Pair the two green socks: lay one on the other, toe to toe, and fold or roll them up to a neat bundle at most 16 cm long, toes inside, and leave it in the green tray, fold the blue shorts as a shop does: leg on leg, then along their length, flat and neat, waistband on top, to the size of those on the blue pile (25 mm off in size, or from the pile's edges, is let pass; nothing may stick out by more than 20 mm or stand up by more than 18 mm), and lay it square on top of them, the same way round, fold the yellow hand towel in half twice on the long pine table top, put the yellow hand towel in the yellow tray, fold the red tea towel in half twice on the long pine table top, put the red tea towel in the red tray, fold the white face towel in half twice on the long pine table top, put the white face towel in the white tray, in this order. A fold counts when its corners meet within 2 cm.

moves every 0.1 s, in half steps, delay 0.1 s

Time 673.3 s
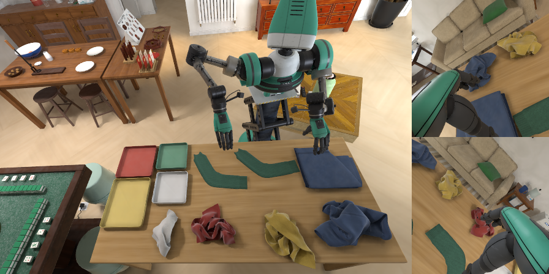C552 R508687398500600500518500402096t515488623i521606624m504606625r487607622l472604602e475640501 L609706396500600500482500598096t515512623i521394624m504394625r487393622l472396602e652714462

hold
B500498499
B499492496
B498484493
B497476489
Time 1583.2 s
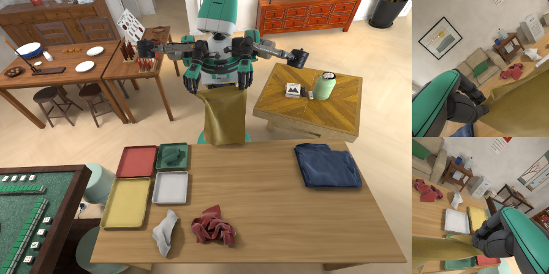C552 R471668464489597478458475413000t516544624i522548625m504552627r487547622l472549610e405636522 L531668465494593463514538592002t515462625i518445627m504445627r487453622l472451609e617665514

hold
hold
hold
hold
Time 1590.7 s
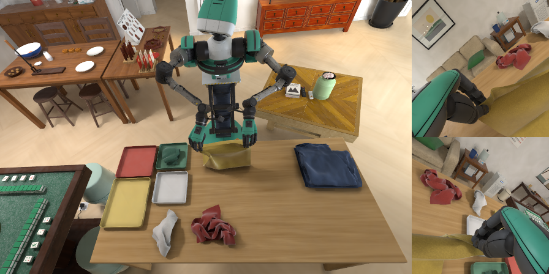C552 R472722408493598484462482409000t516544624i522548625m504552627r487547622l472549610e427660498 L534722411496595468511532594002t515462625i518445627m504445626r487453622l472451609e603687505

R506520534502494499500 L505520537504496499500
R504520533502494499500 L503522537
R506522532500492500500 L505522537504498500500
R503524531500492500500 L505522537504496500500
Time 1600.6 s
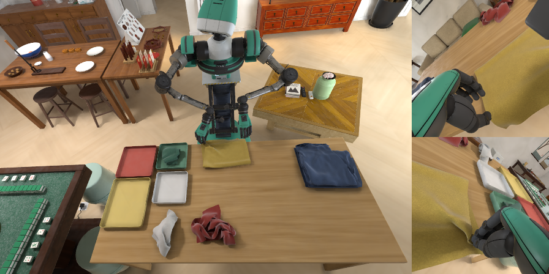C552 R473769454493599488449486415000t516544624i522548625m504552627r487547622l472549610e418682503 L536757456500599486495514599031t515476624i521431625m504430625r488431622l473428610e613701520

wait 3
L499500496
R497498499500498500500 L499500492
R497496499 L499498485503500501500
R495496498 L499498479506500500500
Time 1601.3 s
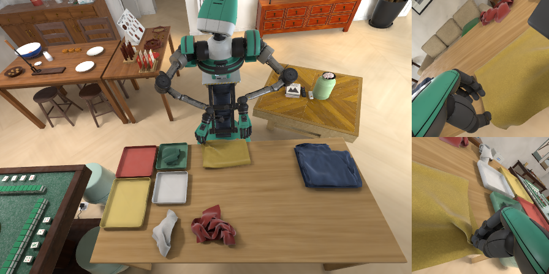C552 R472769454493599488450486415000t516544624i522548625m504552627r487547622l472549610e418682503 L536757455500599487495513599031t515476624i521431625m504430625r488431622l473428610e613701520

R494496496 L498498473508500499500
R494496496500498500500 L497500469508500499500
R494496496 L498500467507500502500
R494496496500498500500 L498500467507500502500
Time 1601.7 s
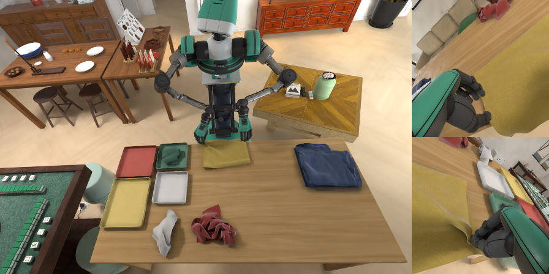C552 R471768453493599488450486414000t516544624i522548625m504552627r487547622l472549610e417682504 L535757449501600493495507600031t515476624i521431625m504430625r488431622l473428610e610700517

R494498496500498500500 L498500467509500501500
R494498496500496500500 L496500467509500501500e482490479
R494500496 L496500467509500501500
R497500497499498498500 L496502467508500499500
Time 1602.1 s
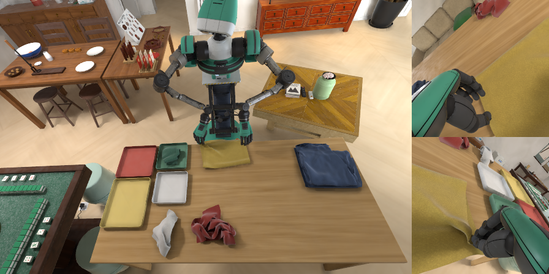C552 R470768452493599488452486413000t516544624i522548625m504552627r487547622l472549610e416681504 L535757442500600499495501600031t515476624i521431625m504430625r488431622l473428610e607699513

R497502497500498500500 L497506469508500499500
R497500497498496501500 L495508470507500502500
R496502495 L495512470507500502500
R494502496500498500500 L496514472507500502500
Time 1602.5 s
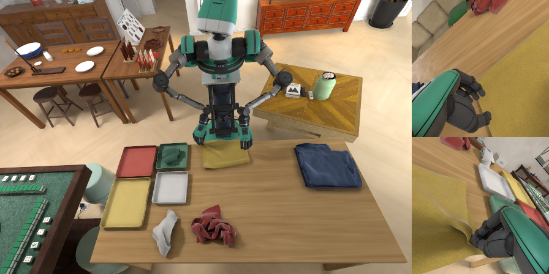C552 R469768451493599487454486412000t516544624i522548625m504552627r487547622l472549610e415681505 L534759436499600505495495600031t515476624i521431625m504430625r488431622l473428610e602699510

R494504496502496499500e499494498 L496516472506500500500
R496502495 L498516471506500500500
R499502496500498500500 L497514475506500500500
R499502496500498500500 L497512480506500500500
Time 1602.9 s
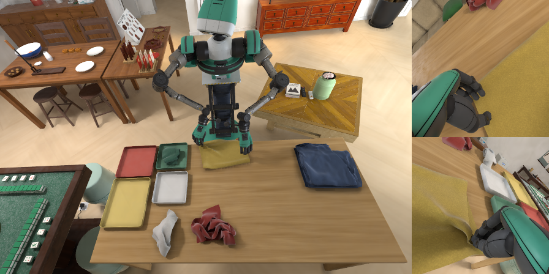C552 R468769450494599488456486411000t516544624i522548625m504552627r487547622l472549610e414680505 L533762430499599511495489599031t515476624i521431625m504430625r488431622l473428610e596700506

L498510488
R497502499 L497506493503500501500
hold
hold
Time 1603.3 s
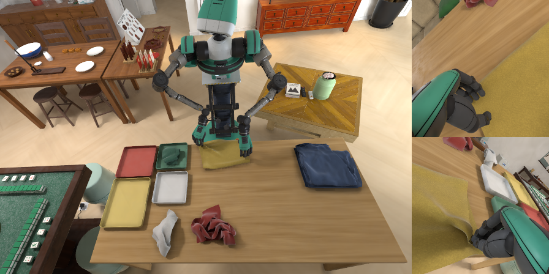C552 R468769450494599488456487411000t516544624i522548625m504552627r487547622l472549610e414680505 L532764427499599514495486599031t515476624i521431625m504430625r488431622l473428610e592700504

hold
L502502499497500499500
L500504500496500500500
L500510500494500500500
L500514500492500501500
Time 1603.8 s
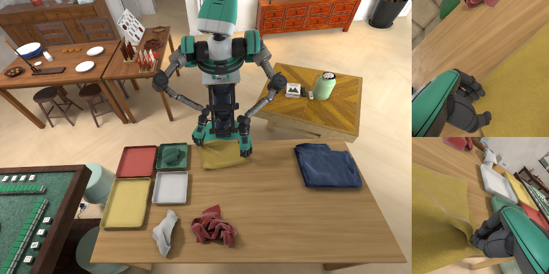C552 R468769450494599488456487411000t516544624i522548625m504552627r487547622l472549610e414680505 L533765427499599513495487599031t515476624i521431625m504430625r488431622l473428610e592700505

L500518500489500500500
L499520498489498498500
L499520498489500498500e500504504
L497516499489500500500
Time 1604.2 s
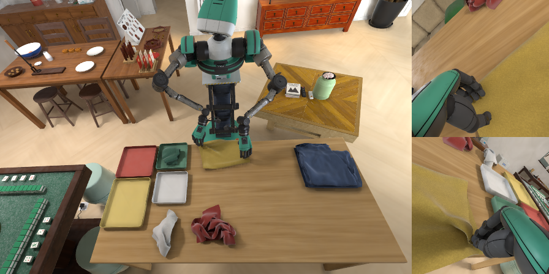C552 R468769450494599488456487411000t516544624i522548625m504552627r487547622l472549610e414680505 L533768427500600506494494600031t515476624i521431625m504430625r488431622l473428610e593703506

L500508500
L501508502497500499500
hold
L500504500500500500500
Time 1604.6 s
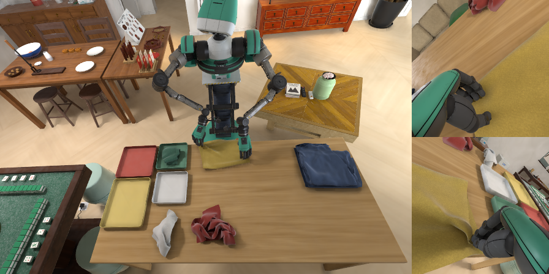C552 R468769450494599488456486411000t516544624i522548625m504552627r487547622l472549610e414680505 L532770426500600500495500600030t515476624i521431625m504431625r488431622l473428610e593703507

hold
Lm500500501
R500500500
hold
L501504497
L500504496500502500500
R501500502500502500500 L498504494500504500500i500499501
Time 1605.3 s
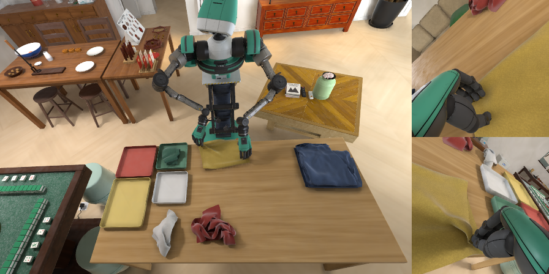C552 R468769450494599488456486411000t516544624i522548625m504552627r487547622l472549610e414680505 L532771426500600500495500600030t515476624i521432625m504431625r488431622l473428610e593703507

R501500502500504500500 L497504491500504500500i500498501
R503502501500506500500 L495504487500506500500
R503502501500508500500 L494504485500508500500t501498500m499498500
R503500503500508500500 L494504485502508499500i500497500
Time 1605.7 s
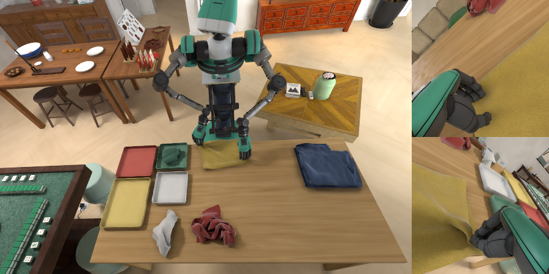C552 R468769450494599488454486412000t516544624i522548625m504552627r487547622l472549610e415680505 L532770424500600499498501600030t515477624i521432626m504432625r488431622l473428610e592703506

R503500503500508500500 L494504485502508499500
R503502503500508500500 L494504483500508500500m500498501
R503502501500508500500 L492504484500510500500m500498501
R503500501500506500500 L492504484501510502500
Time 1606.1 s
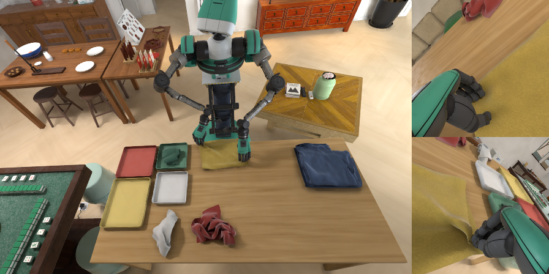C552 R469769451493599488449486415000t516544624i522548625m504552627r487547622l472549610e416681504 L530771421500600500504500600030t515476624i521431625m503431625r488431622l473428610e590702505

R503500503500506500500 L494504483500508500500i501498501
R503502503500508500500 L494504485500508500500m501498501
R501502504500508500500 L493506486500508500500
R501500502500506500500 L493506486500508500500
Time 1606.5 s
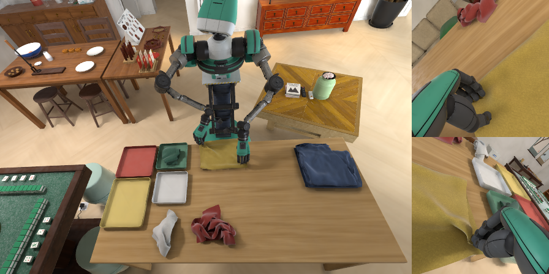C552 R469769452493599488444486418000t516544624i522548625m504552627r487547622l472549610e418682503 L529770418500600500510500599030t515476624i521431626m504431625r488431622l473428610e588702504

R501500502500506500500 L494506489500506500500i500498500m500498501
L497506493500504500500
R500502500 L498504494
hold
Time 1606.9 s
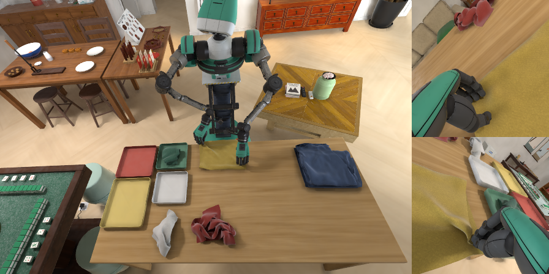C552 R470769452492599488441486421000t516544624i522548625m504552627r487547622l472549610e419683503 L528771416500600499515501599030t515476624i521431626m504431625r488431622l473428610e586701503

hold
hold
L501502502
L501496504500500500500t500499500
L503484507496498501500
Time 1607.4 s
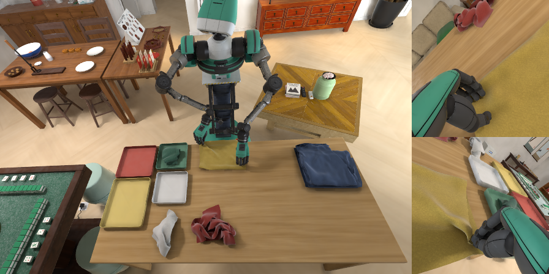C552 R470769452492599488441486421000t516544624i522548625m504552627r487547622l472549610e419683503 L528770416500600499515501599030t515475624i521430626m504430626r488431622l473428610e585701503

L502472512494496502500
L503464518494496500500t500501500i500501499m500500499
L503462525492496501500i500502500m500501499e533488509
R500500500 L504466528492496501500
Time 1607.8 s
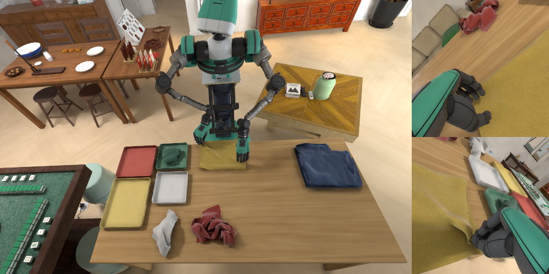C552 R470769452492599488441486421000t516544624i522548625m504552627r487547622l472549610e419683503 L528764418499600495513505599031t515475624i521430625m504429626r488431622l473428610e590701504

L503470531492496501500m500501500
L503474537494498500500
L503476544494498500500
L504478545494498500500
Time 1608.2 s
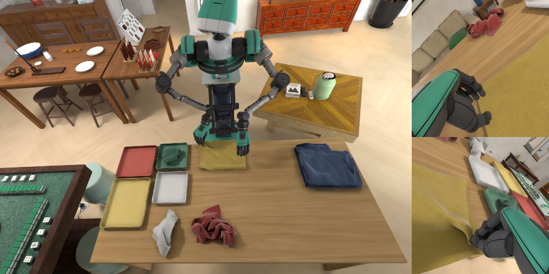C552 R470769452492599488441486421000t516544624i522548625m504552627r487547622l472549610e419683503 L529758425499599488510512599030t515476624i521431626m504430625r488431622l473428610e598699507

L505480547492498501500
L504484550492496501500
L504488550494496500500
L504492550494498500500e527500520
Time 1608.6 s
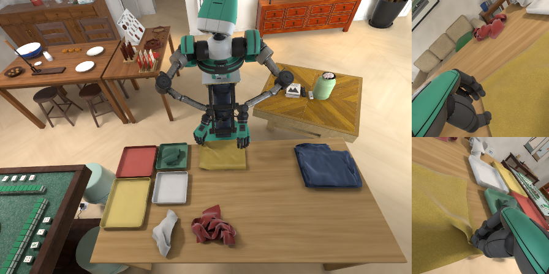C552 R470769452492599488441486421000t516544624i522548625m504552627r487547622l472549610e419683503 L530754436499598482507518598030t515476624i521431626m504430625r488431622l473428610e605700512

L505498547492498501500e525500521
L503502548490496502500e521506522
L503502548487496500500
L504506550487498499500
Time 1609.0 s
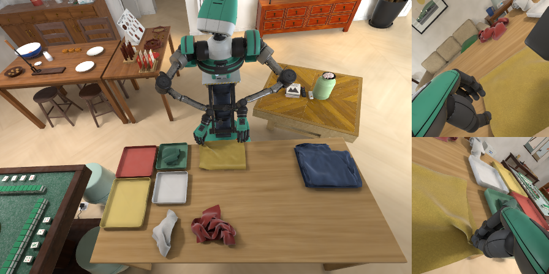C552 R470769452492599488441486421000t516544624i522548625m504552627r487547622l472549610e419683503 L531753446498597475505525597030t515476624i521431626m504430625r488431622l473428610e610701517

L504508550487498500500
L505510547487496500500
L504510545485496501500
L503512542487498500500
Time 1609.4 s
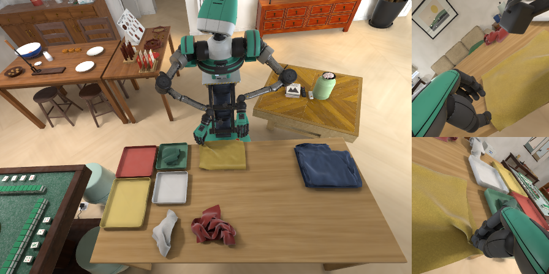C552 R470769452492599488441486421000t516544624i522548625m504552627r487547622l472549610e418683503 L532755456499594465503535594030t515476624i521431626m504430625r488431622l473428610e613704523

L503512535489498500500
L503510525491498499500
L501506515e501500504
L500502506
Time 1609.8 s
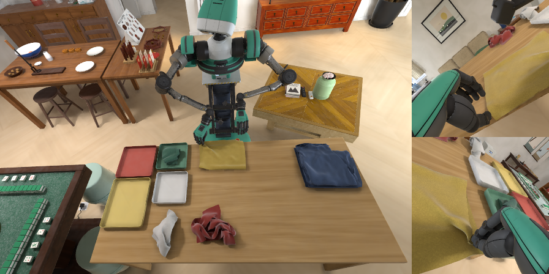C552 R470769452492599488441486421000t516544624i522548625m504552627r487547622l472549610e418683503 L532757462499591458501542591030t515476624i521431626m504430625r488431622l473428610e615707527

hold
L500502500500500500500
hold
hold
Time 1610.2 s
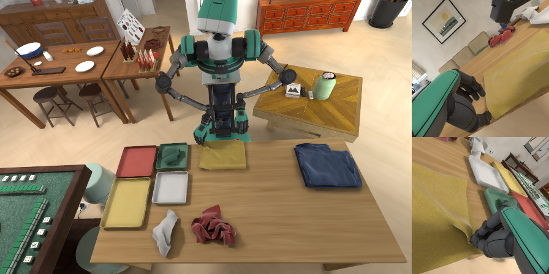C552 R470769452492599488441486421000t516544624i522548625m504552627r487547622l472549610e419683503 L532757462499591458501542591030t515476624i521431626m504430625r488431622l473428610e615706527

L497500503496500500500t500503500i500497500m500498500r500497500l500497500
R500498500500496500500 L496500506494502500500t500505500i500495500m500495500r500495500l500495500
R502496499499490503500 L492504512487504500500
R502492499499486503500 L487508516481504501500
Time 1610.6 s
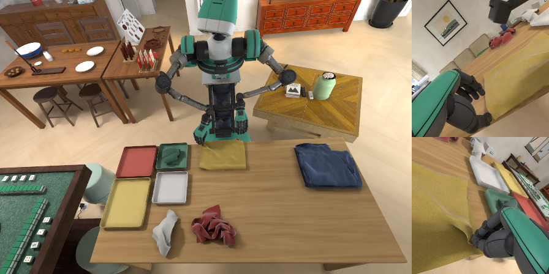C552 R470769452492599488443486419000t516544624i522548625m504552627r487547622l472549610e418683503 L532757463499589455502545589037t515479624i521428626m504427625r488427622l473425610e614707528

R504490499498484501500 L479512518477504500500
R503488497496482501500 L475512518473506502500
R501488497496480501500e487482505 L473514514471508502500
R502488499498480501500e485482506 L475514507471508502500
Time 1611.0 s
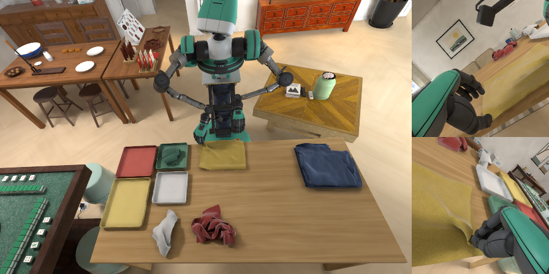C552 R470767451492599485453483413000t516544624i522548625m504552627r487547622l472549610e416681504 L527759466496580440505561579040t515480624i521426626m504425625r488426622l473424610e612712530

R502488499498480501500e485484506 L475516501471506502500
R502490499496480501500 L471518498471506502500
R502488499496480501500 L470516494471506502500e464522490
R502490499498482501500 L470516494474506503500
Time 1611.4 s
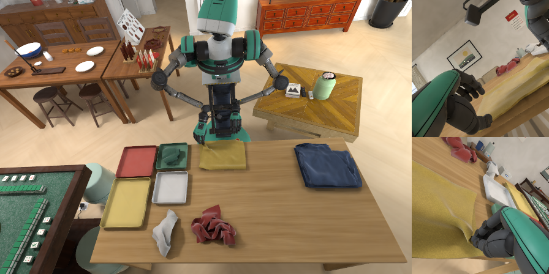C552 R471765451494598482467481408000t516545624i522548625m504552627r487547622l472549610e413677505 L521762466492565424508576564040t515480624i521426626m504425625r488426622l473424610e607717530

R500490500498486501500 L474514493478504504500
R500492500498488501500 L476514494482504503500
R502494499497492499500 L483510496487504500500
R500496500497496499500 L490506497494502500500
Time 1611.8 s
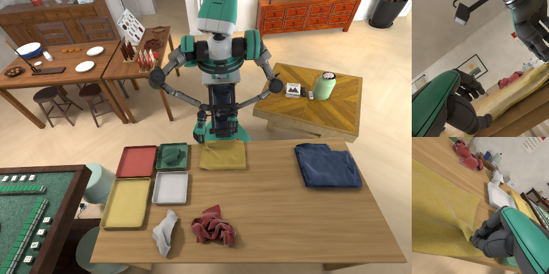C552 R471763451495598480477480405000t516545624i522548625m504552627r487547622l472549610e410675507 L516765464487552415508586551040t515480624i521426626m504425625r488426622l473424610e599722529

R500498500500498500500
hold
hold
hold
R500498500500498500500 L499500498
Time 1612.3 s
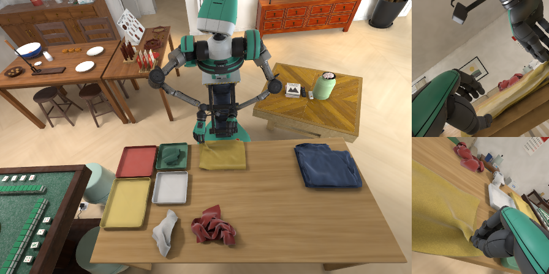C552 R471763451495598480478479405000t516545624i522548625m504552627r487547622l472549610e410675507 L515765464487550415508586550040t515480624i521426626m504425625r488426622l473424610e598723528

R500494500 L497500499
R500488500498496501500 L496498500498502501500
R502484499498492501500 L494498500
R503480497498490501500 L491498499500502500500
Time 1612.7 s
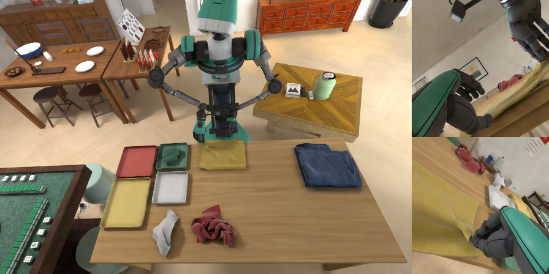C552 R471761451496598479481479404000t516545624i522548625m504552627r487547622l472549610e409674508 L514765463486550414508587549040t515480624i521426626m504425625r488426622l473424610e597723528

R505476496496490500500 L489498500500502500500
R505476496496490500500 L487498499500502500500
R504476494498490501500 L485500499500504500500
R504476494498490501500e493480505 L485500499
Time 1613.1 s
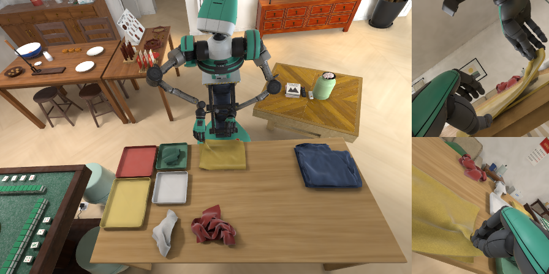C552 R472756450497597477488476404000t516545624i522548625m504552627r487547622l472549610e407672509 L512765463485550415509587549040t515480624i521426626m504425625r488426622l473424610e596723528

R504478494497490499500 L483500500500504500500
R506478493497490499500 L480500499
R506478493498490501500 L478500498500502500500
R507478491498492501500 L476498498500502500500
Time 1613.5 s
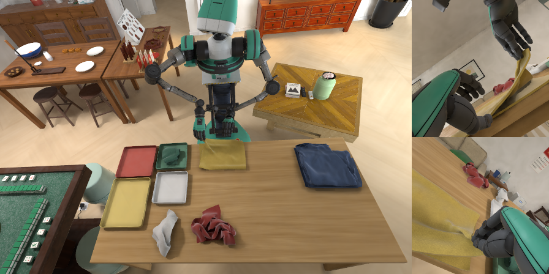C552 R473752448499597475495475403000t516545624i522548625m504552627r487547622l472549610e405669511 L508765463483550415510587549040t515480624i521426626m504425625r488426622l473424610e594724527

R507480489500492500500 L476498498500504500500
R505484490500494500500 L476500498
R505486492500494500500 L480500497500502500500
R504490492 L485498499
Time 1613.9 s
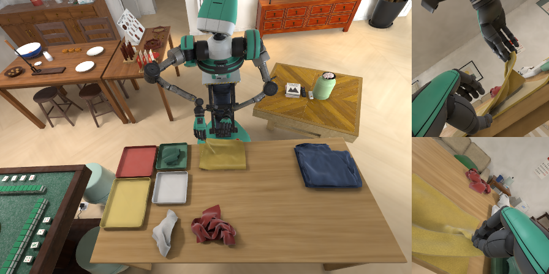C552 R475748446500597475500475403000t516545624i522548625m504552627r487547622l472549610e405667511 L502765462481550415511587548040t515480624i521426626m504425625r488426622l473424610e590725526

R502494495499498498500 L491498499
hold
hold
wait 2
L499500498
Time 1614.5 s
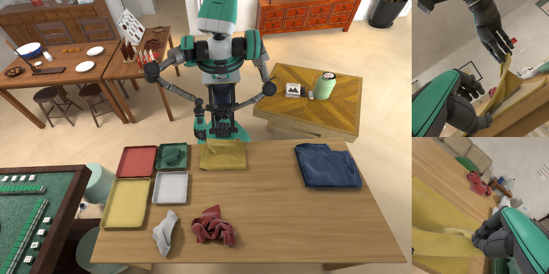C552 R475747445501597474502474403000t516545624i522548625m504552627r487547622l472549610e404666511 L501765462481550415511587548040t515480624i521426626m504425625r488426622l473424610e589725526

L498500494e498496490
L497498486
R500498500 L496500482
L496500478
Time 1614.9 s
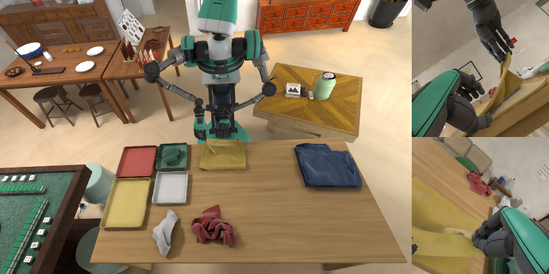C552 R475747445501597474502474403000t516545624i522548625m504552627r487547622l472549610e404667512 L500765460481550415511587548040t515480624i521426626m504425625r488426622l473424610e588725524

L499500475
L501500474
L502500476
L502500478
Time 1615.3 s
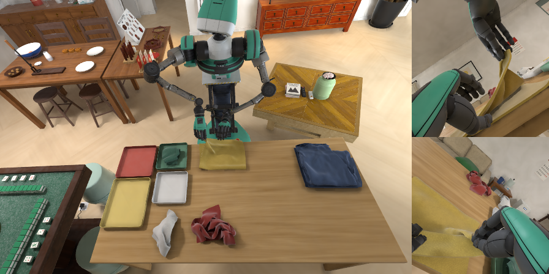C552 R475747445501597474501474403000t516545624i522548625m504552627r487547622l472549610e404666512 L500765455481550415511587548040t515480624i521426626m504425625r488426622l473424610e587724523

L504500477
L509498479
L516498481
L522500485498500501500
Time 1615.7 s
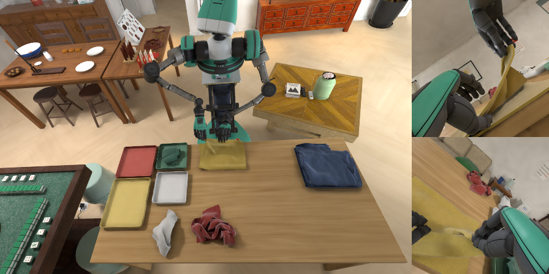C552 R475747445501597474502474403000t516545624i522548625m504552627r487547622l472549610e404667512 L501765450481550415511587548040t515480624i521426626m504425625r488426622l473424610e586724522

L526500488
L525500493498500501500
L525498497
L525500499498500501500
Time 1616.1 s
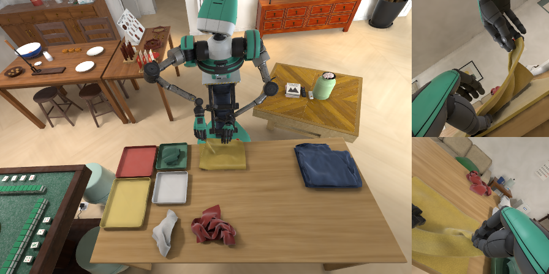C552 R475747445501597474502474403000t516545624i522548625m504552627r487547622l472549610e404667512 L506765448481549415511587547040t515480624i521426626m504425625r488426622l473424610e589722522

L526498501e518490497
L526500501
L526498501498500501500
L527498503
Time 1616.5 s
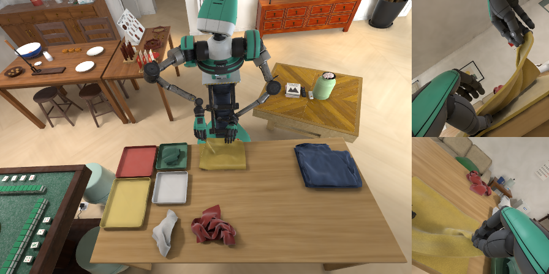C552 R475747445501597474502474403000t516545624i522548625m504552627r487547622l472549610e404667512 L512765448480548414510588547040t515480624i521426626m504425625r488426622l473424610e594720522

L527500505
L527500503
L527500503
L527500503
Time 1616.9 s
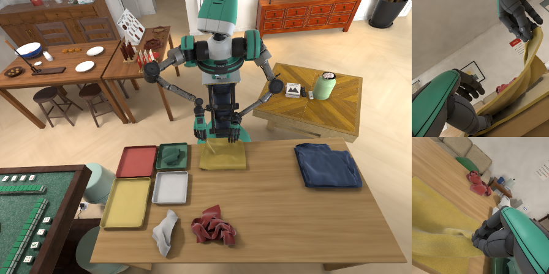C552 R475747445501597474502474403000t516545624i522548625m504552627r487547622l472549610e404667512 L518765449480547414510588546040t515480624i521426626m504425625r488426622l473424610e598719523

L527500503
L527498503
L525500504
L525500504
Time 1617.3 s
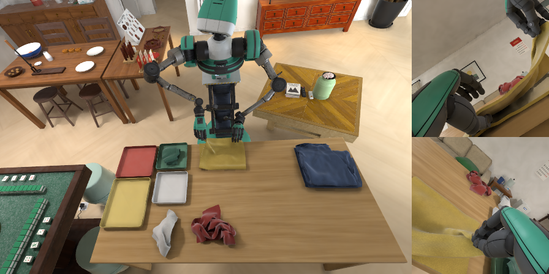C552 R475747445501597474502474403000t516545624i522548625m504552627r487547622l472549610e404667512 L523765449480547414510588546040t515480624i521426626m504425625r488426622l473424610e602717525

L525500504
L522500502
L518500502
L513500501e507490497
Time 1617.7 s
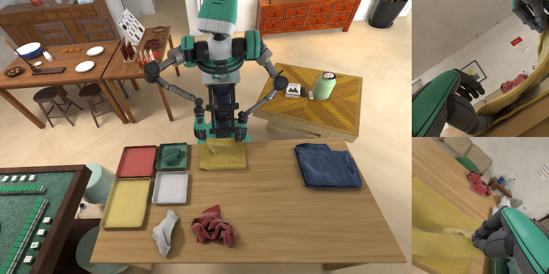C552 R475747445501597474502474403000t516545624i522548625m504552627r487547622l472549610e404667512 L528765450480547414510588546040t515480624i521426626m504425625r488426622l473424610e605716527

L509500501
hold
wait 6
L501498502
L503498501
